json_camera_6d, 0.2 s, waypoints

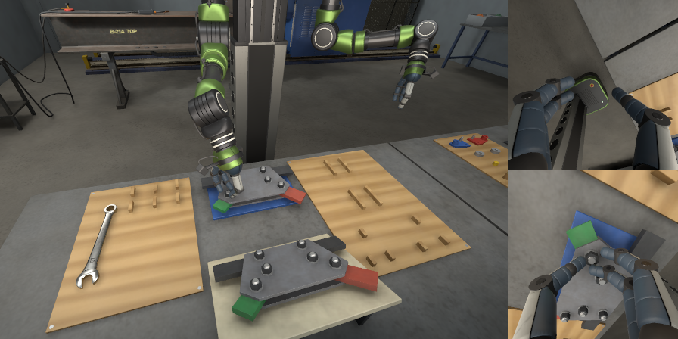R -76 59 682, -7 75 66, -69 -51 51, 11, tips 0 -19 145, 12 19 146, -12 0 139. L 578 -270 951, -4 77 64, -31 60 -74, 55, tips 0 37 146, 12 -35 146, -12 -36 146. Base. Camera 537, 4 -77 -63
{"right": {"position": [-0.076, 0.059, 0.682], "rotation": [-0.722, 0.417, -0.552, -0.689, -0.514, 0.512], "gripper": 0.011, "thumb": [0.000, -0.019, 0.145], "index": [0.012, 0.019, 0.146], "middle": [-0.012, 0.000, 0.139]}, "left": {"position": [0.578, -0.270, 0.951], "rotation": [0.951, 0.225, -0.212, -0.306, 0.598, -0.741], "gripper": 0.055, "thumb": [0.000, 0.037, 0.146], "index": [0.012, -0.035, 0.146], "middle": [-0.012, -0.036, 0.146]}, "base": [0.000, 0.000, 0.000]}

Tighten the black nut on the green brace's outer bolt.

{"right": {"position": [-0.075, 0.060, 0.681], "rotation": [-0.195, 0.619, -0.760, -0.978, -0.179, 0.105], "gripper": 0.026, "thumb": [0.000, -0.025, 0.145], "index": [0.012, 0.022, 0.146], "middle": [-0.012, 0.019, 0.145]}, "left": {"position": [0.578, -0.270, 0.951], "rotation": [0.951, 0.225, -0.212, -0.306, 0.598, -0.741], "gripper": 0.055, "thumb": [0.000, 0.037, 0.146], "index": [0.012, -0.035, 0.146], "middle": [-0.012, -0.036, 0.146]}, "base": [0.000, 0.000, 0.000]}
